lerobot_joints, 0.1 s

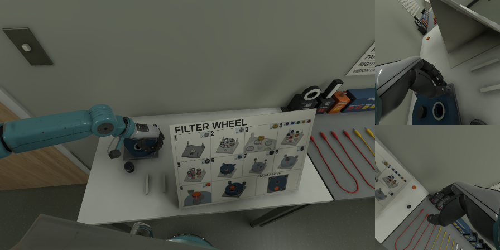R joints 40 57 5 99 71 -98 -11, 467 -438 343, 0 0 -100, 92 39 0, 34, tips 15 22 125, 24 72 125, 6 71 125. L joints 49 58 -73 109 63 -40 -5, 417 200 68, -1 1 -100, -59 81 1, 17, tips 16 -31 124, 24 -63 126, 6 -63 125. Torso joints 370. Base. Head 10 52. Camera 121 14 619, 60 11 -79, 18 -98 0
{"right_j1.pos": 39.8, "right_j2.pos": 56.7, "right_j3.pos": 5.1, "right_j4.pos": 99.4, "right_j5.pos": 71.2, "right_j6.pos": -98.2, "right_j7.pos": -11.1, "right_grip.pos": 36, "right_thumb_x.pos": 15.2, "right_thumb_y.pos": 22.0, "right_thumb_z.pos": 124.6, "right_index_x.pos": 24.2, "right_index_y.pos": 71.7, "right_index_z.pos": 125.5, "right_middle_x.pos": 6.1, "right_middle_y.pos": 71.2, "right_middle_z.pos": 125.2, "left_j1.pos": 48.6, "left_j2.pos": 58.3, "left_j3.pos": -73.2, "left_j4.pos": 109.0, "left_j5.pos": 63.1, "left_j6.pos": -39.6, "left_j7.pos": -4.8, "left_grip.pos": 18, "left_thumb_x.pos": 15.9, "left_thumb_y.pos": -30.8, "left_thumb_z.pos": 124.5, "left_index_x.pos": 24.0, "left_index_y.pos": -62.7, "left_index_z.pos": 125.5, "left_middle_x.pos": 5.9, "left_middle_y.pos": -62.7, "left_middle_z.pos": 125.0, "t1.pos": 370.4, "forward.pos": 0.0, "left.pos": 0.0, "turn_left.pos": 0.0, "pan.pos": 10.4, "tilt.pos": 52.1}

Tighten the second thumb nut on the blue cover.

{"right_j1.pos": 39.9, "right_j2.pos": 56.6, "right_j3.pos": 5.0, "right_j4.pos": 99.4, "right_j5.pos": 71.2, "right_j6.pos": -98.2, "right_j7.pos": -11.1, "right_grip.pos": 36, "right_thumb_x.pos": 15.4, "right_thumb_y.pos": 22.1, "right_thumb_z.pos": 124.3, "right_index_x.pos": 23.8, "right_index_y.pos": 71.6, "right_index_z.pos": 125.2, "right_middle_x.pos": 6.2, "right_middle_y.pos": 71.0, "right_middle_z.pos": 125.2, "left_j1.pos": 54.0, "left_j2.pos": 55.4, "left_j3.pos": -75.7, "left_j4.pos": 100.0, "left_j5.pos": 88.6, "left_j6.pos": -44.6, "left_j7.pos": -42.3, "left_grip.pos": 2, "left_thumb_x.pos": 15.5, "left_thumb_y.pos": -43.2, "left_thumb_z.pos": 120.6, "left_index_x.pos": 23.0, "left_index_y.pos": -56.4, "left_index_z.pos": 123.5, "left_middle_x.pos": 5.7, "left_middle_y.pos": -58.1, "left_middle_z.pos": 123.1, "t1.pos": 370.4, "forward.pos": 0.0, "left.pos": 0.0, "turn_left.pos": 0.0, "pan.pos": 10.3, "tilt.pos": 52.1}
